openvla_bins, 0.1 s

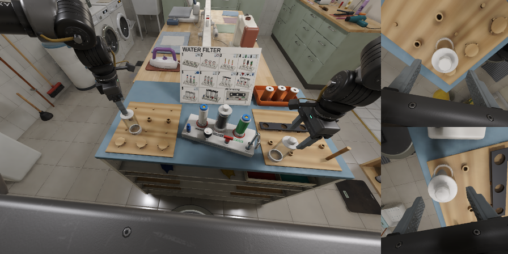R 381 33 491, 0 60 80, 9 -80 59, 72. L -279 -93 562, 0 60 80, 42 73 -54, 77. Camera 1467, 0 -60 -80

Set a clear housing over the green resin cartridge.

128 132 132 128 128 128 166 128 128 128 128 128 128 178
